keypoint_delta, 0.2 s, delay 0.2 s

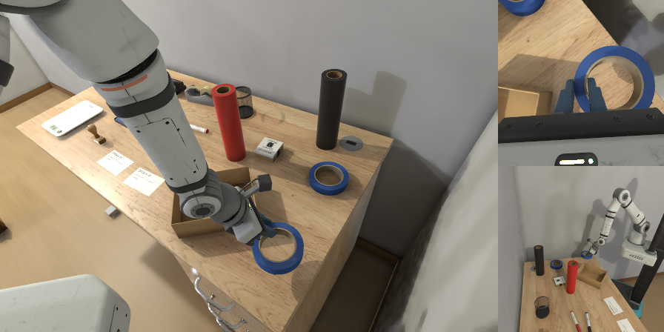R -17 550 337, 48 86 18, 35 0 -94, 19. Camera 1369, -8 71 70, 99 11 0

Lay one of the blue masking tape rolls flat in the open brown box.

R488475513507501482494501518
